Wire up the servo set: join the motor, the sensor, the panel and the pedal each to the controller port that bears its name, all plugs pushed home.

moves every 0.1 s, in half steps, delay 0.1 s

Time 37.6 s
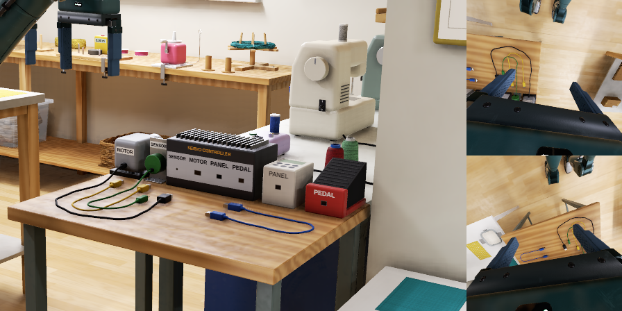C513 R438542594501600498420502560110e441496519 L385548658501600501418500557110e318520681

hold
B500499500
B501497499
B503493497
B504490495
B505487494
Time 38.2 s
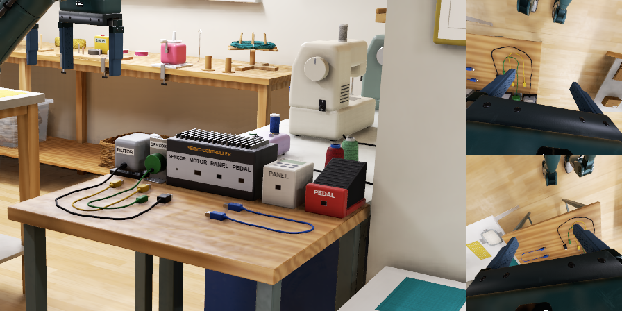C513 R440542592501600498420502560110e443496517 L388548658501600501418500557110e321520680

B506483493
B507480491
B508478490
B509475489
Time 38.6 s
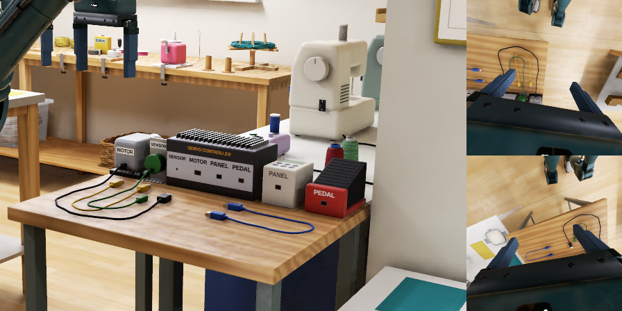C513 R447542588501600498421502562110e448496513 L396548655501600501419500559110e329520679

B509473488
B510470487
B511468486
B512466485
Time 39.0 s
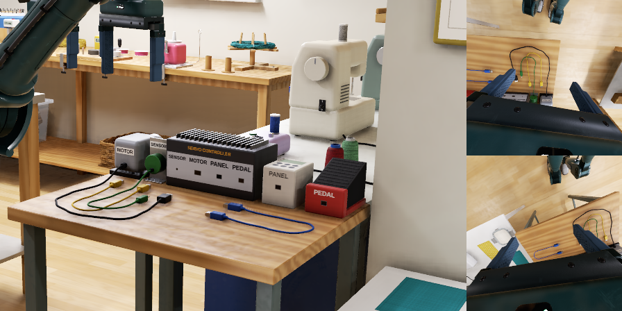C513 R459542580501600498424502565110e458496506 L411548648501600501422500562110e345520675

B512465484
B513464484
B513463483
B513462483
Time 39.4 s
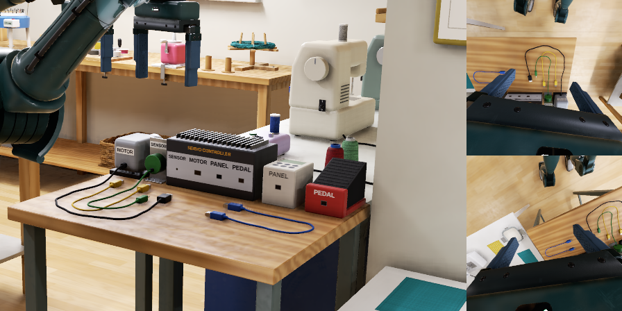C513 R478542568501600498427502569110e474496492 L433548639501600501425500566110e371520668

B514461483
B514460483
B514461482
B513461482
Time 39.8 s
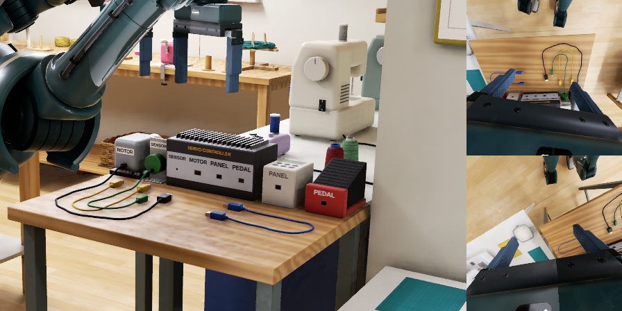C513 R495542555501600498431502572110e487496479 L454548628501600501429500570110e394520660

B513462483
B513463484
B513465485
B512466485
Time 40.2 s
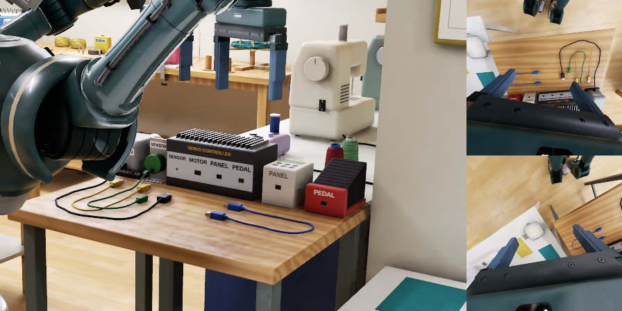C513 R511542541501600498435502576110e499496466 L474548616501600501432500574110e415520652

B511468485
B510470486
B510472488
B509474489
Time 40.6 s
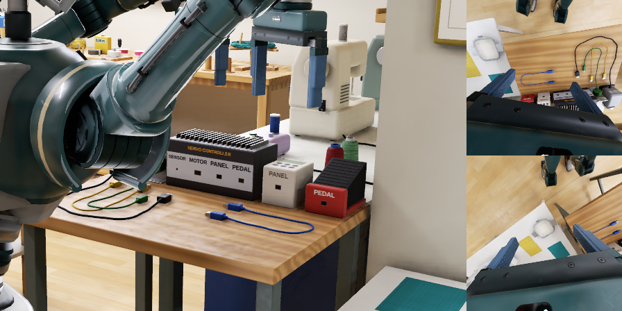C513 R522542531501600498438502578110e506496458 L488548607501600501435500576110e428520646

B508477490
B507480491
B506483492
B505486494
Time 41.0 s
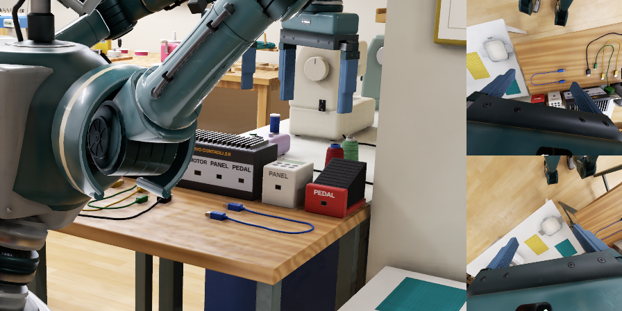C513 R531542521501600498440502580110e513496449 L500548599501600501438500578110e441520640

B504489495
B503492496
B502495498
hold
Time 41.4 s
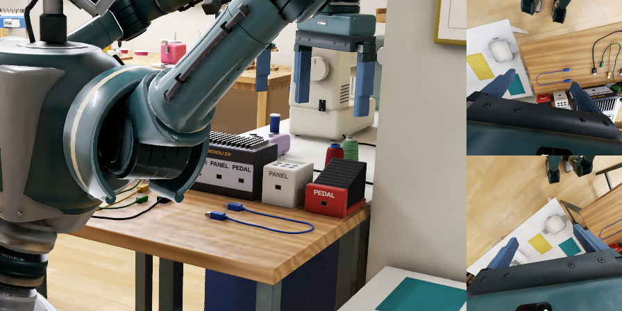C513 R536542517501600498442502581110e516496444 L506548594501600501439500579110e448520636

hold
hold
hold
hold
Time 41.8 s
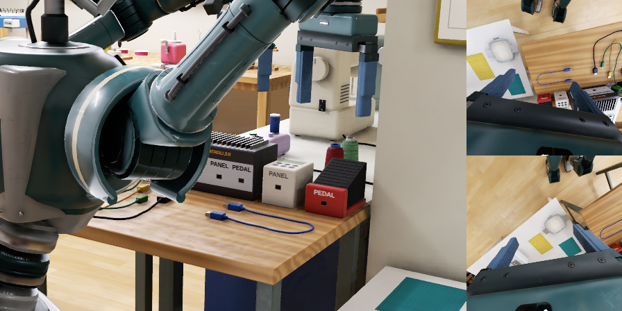C513 R536542517501600498442502581110e516496444 L506548594501600501439500579110e448520636

L502514518501484499460e480490506
L503530541504466496460e461478513
L502542559507446493460e454482520
L503550568510434493460
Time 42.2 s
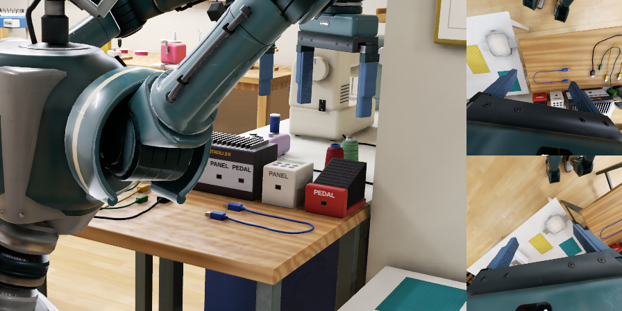C513 R536542517501600498442502581110e516496444 L506552600503600503426500567095e441517639

L503556573511428494460
L503556573511426494460
L503554573513426495462e483510512
L501556572513426498500
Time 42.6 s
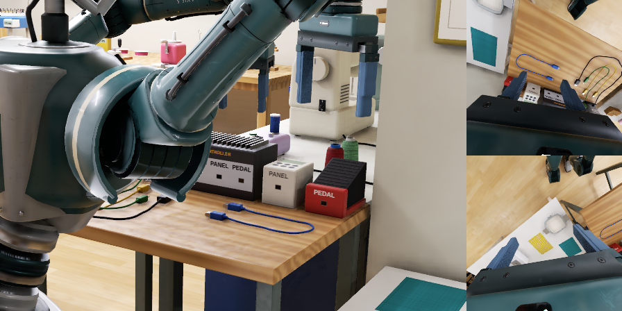C513 R536542517501600498442502581110e517496444 L507563615503599512403500525063e437520642

L501552572514426499500
L500550571513426501500
L498546569513426504500
L497546568513426507500
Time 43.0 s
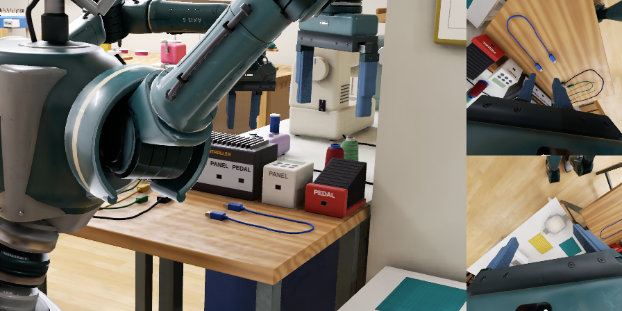C513 R536542517501600498442502581110e516496444 L507576634492597521407500462034e438524643

L498546567513426507500
L498552567510428507500
L498566561507440507500
L496582551506454505500
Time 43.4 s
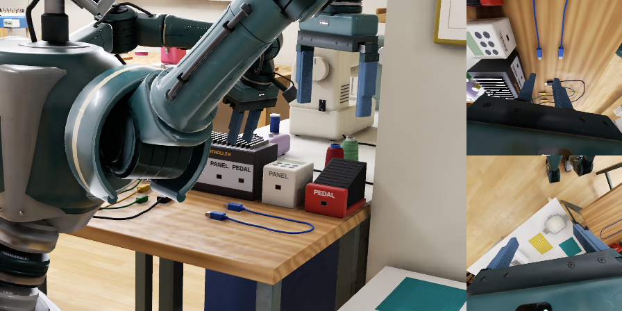C513 R536542517501600498442502581110e516496444 L507587649474595520441501419034e445531642

L500584530504476504500e517536497
L502572510501494501500
L501552499
L501534499
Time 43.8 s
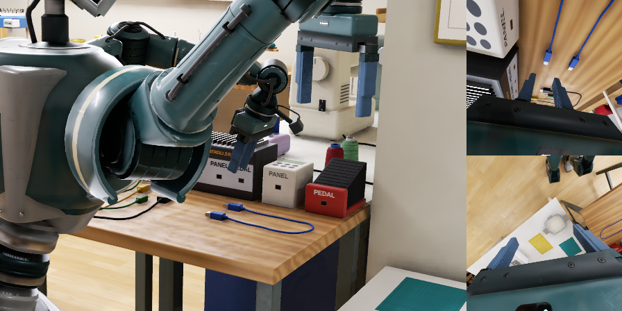C513 R536542517501600498442502581110e516496444 L506604655468593517455501411034e448538642

L500520500
L500510500
hold
hold
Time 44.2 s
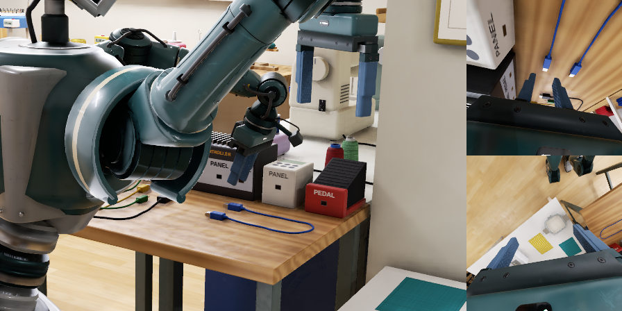C513 R536542517501600498442502581110e516496444 L506608655469594517454501411034e448539642

L500500500
hold
L500504500
L499524501
L497546503
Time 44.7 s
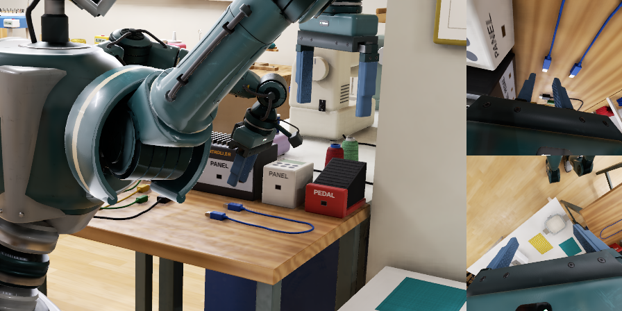C513 R536542517501600498442502581110e516496444 L506610655469594517454501411034e448540642

L499554501
L501548499
L501536499
L501522499
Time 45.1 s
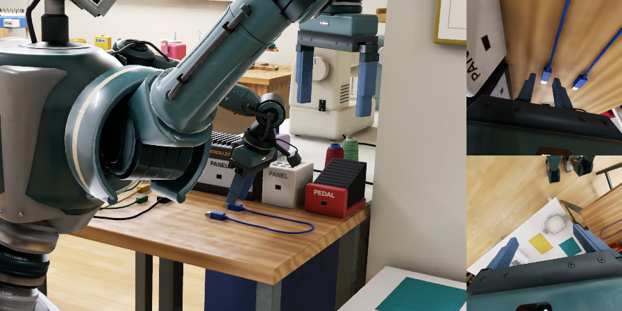C513 R536542517501600498442502581110e516496444 L506619655469594517454501411034e449545642

L501510499
hold
hold
L500500500500500500466
L500502500
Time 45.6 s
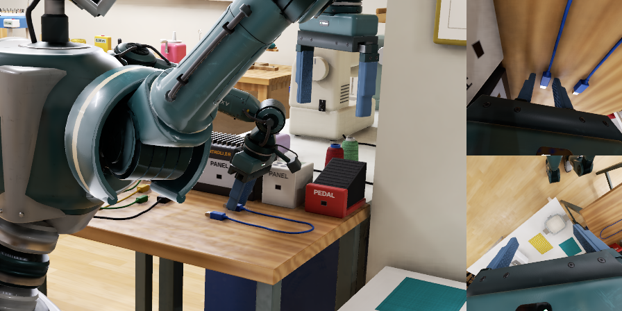C513 R536542517501600498442502581110e516496444 L506621655469594517454501411034e450546642

L500504497
hold
hold
hold
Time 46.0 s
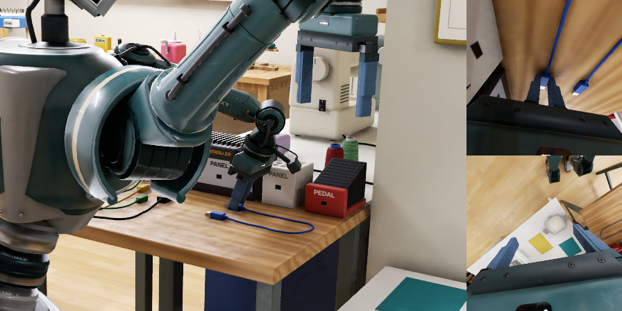C513 R536542517501600498442502581110e516496444 L506622655469593517454501411015e450546642

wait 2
L504480498500502500500
L510458495500510500500
L513442495500528500500
L515438495500544500500
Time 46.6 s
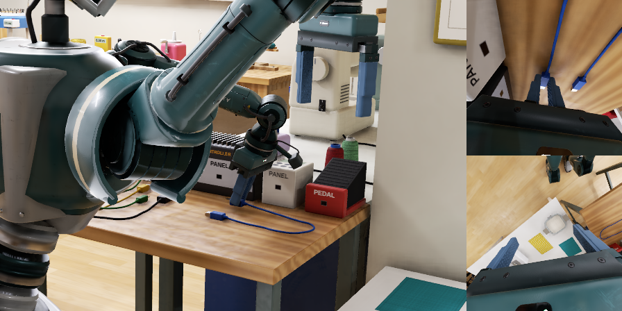C513 R536542517501600498442502581110e516496444 L508616654470593519449501414015e449542642

L529444492500552500500
L543454488500554500500
L554474480500556500500
L560490474500554500500
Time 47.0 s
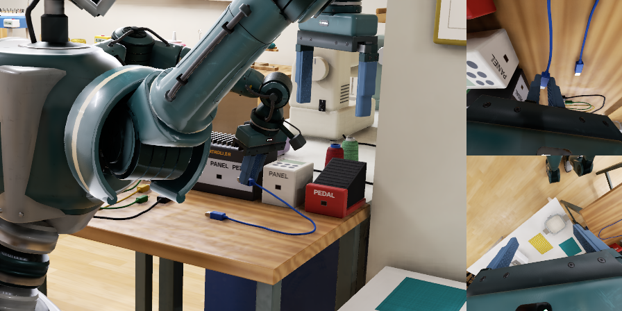C513 R536542517501600498442502581110e516496444 L515605651480594529420501441015e452537640

L564500472500554500500
L565502473500554500500
L565502473500554500500
L567500472500554497500
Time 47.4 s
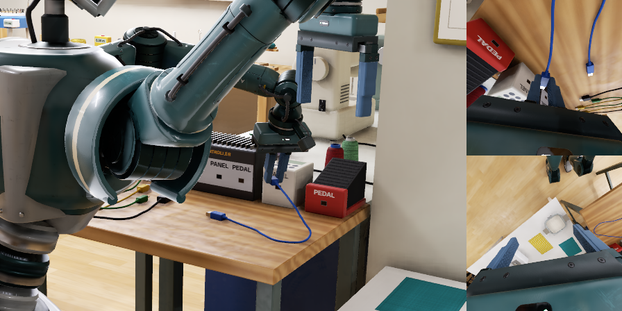C513 R536542517501600498442502581110e516496444 L527605645491594534404500473015e457538635

L565500471500554497500
L563502471500556500500
L558512475500556500500
L553526481500552500500
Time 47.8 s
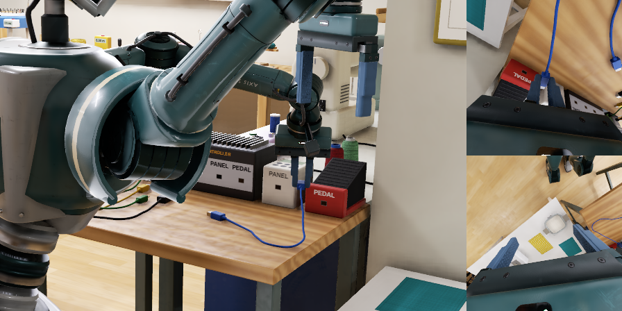C513 R536542517501600498442502581110e516496444 L543605638508594534402501520015e465541629

L538540491500542500500
L523546502501530499500
L510540507500516497500
L505528507
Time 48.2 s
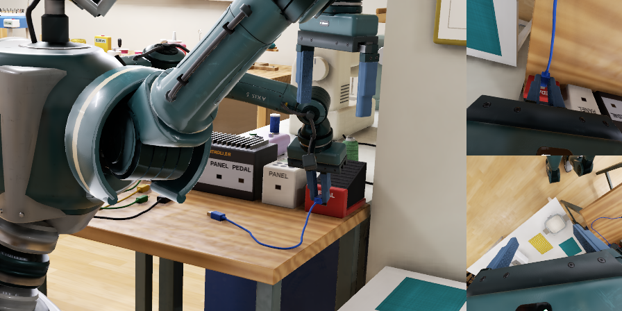C513 R536542517501600498442502581110e516496444 L550614636517593531411501546015e467547628

L502514504
L500506500
L500502500
hold
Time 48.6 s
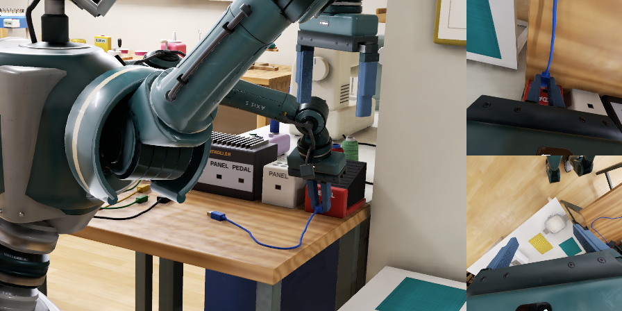C513 R536542517501600498442502581110e516496444 L550617637518593531412502547015e467548627

hold
hold
L493500510
L489502520503500500500
L494502521
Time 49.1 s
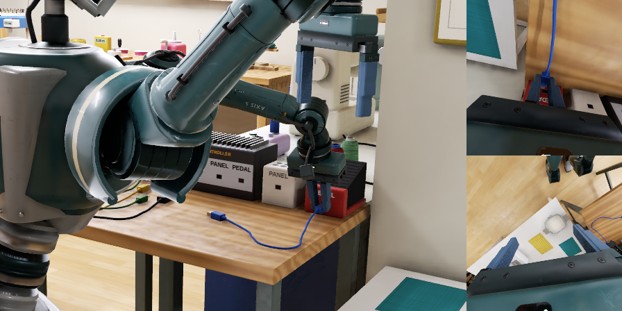C513 R536542517501600498442502581110e516496444 L550617638518593531412501547015e466548628

L503500517500500500500
L509500514
L510500512
L507502510
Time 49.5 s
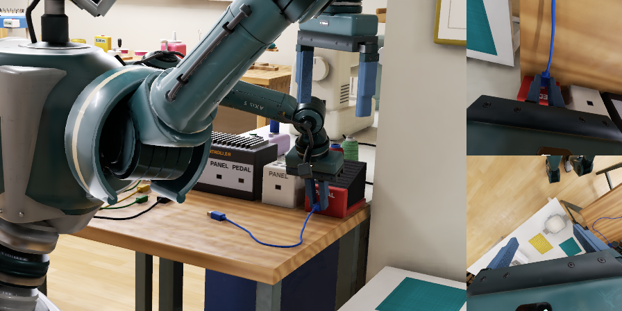C513 R536542516501600498442502581110e516496444 L550617642518593531412501547015e467549628

hold
hold
L507502510
L510502515
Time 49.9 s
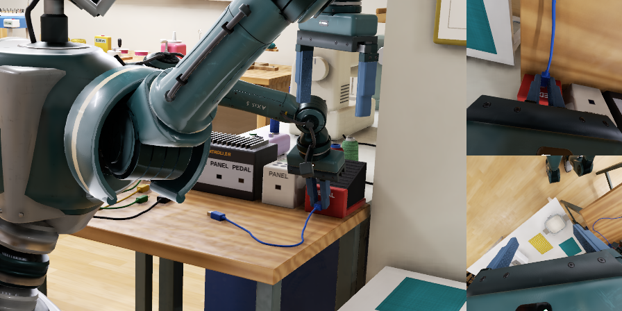C513 R536542516501600498442502581110e516496444 L551617643517593531412501547015e467549627

L512502517
L511502518
hold
hold
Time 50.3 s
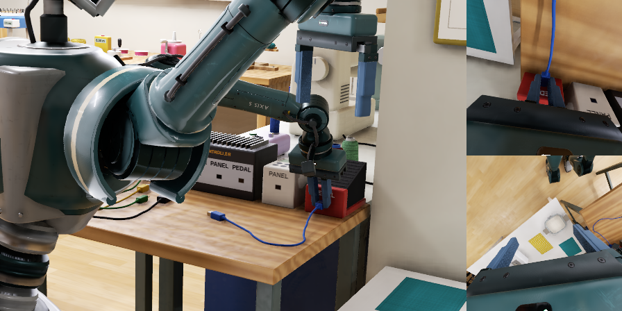C513 R536542516501600498442502581110e516496444 L551617644517594531412501547015e468550626

L505502507
L503502503
hold
hold
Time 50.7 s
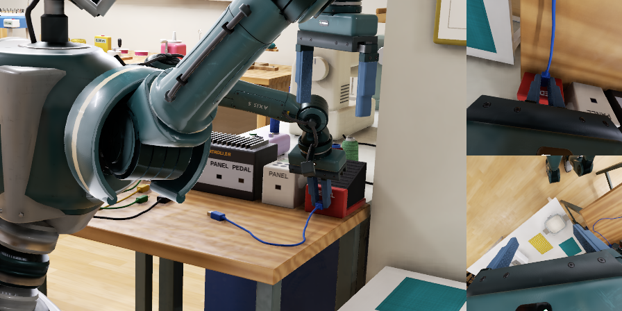C513 R536542517501600498442502581110e516496444 L551617644517593531412501547015e468550627

hold
L503502500501500499509
L501500499
L501500496
L500500494500500500509
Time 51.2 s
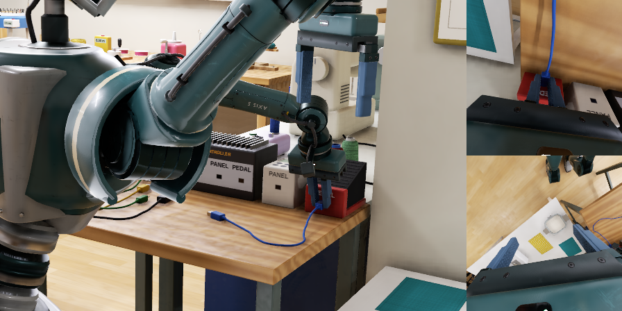C513 R536542517501600498442502581110e516496444 L551617644518593532412501547016e467549627

L500500494500500500509
hold
L500500494497502500509
hold
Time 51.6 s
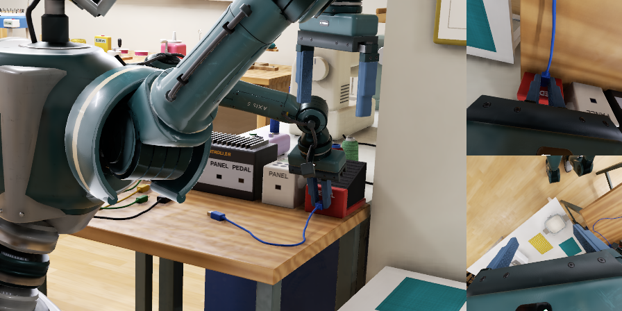C513 R536542517501600498442502581110e516496444 L551617644518593532412501547016e467549627

L500500494500500500500
hold
hold
L500500494497500500515
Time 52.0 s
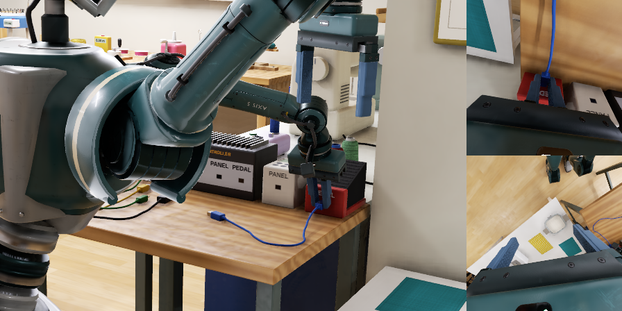C513 R536542517501600498442502581110e516496444 L551617644518593532412501547016e467549627

L500500494497500500504
L499496499500500500509
L495478493
L488456486500498500500
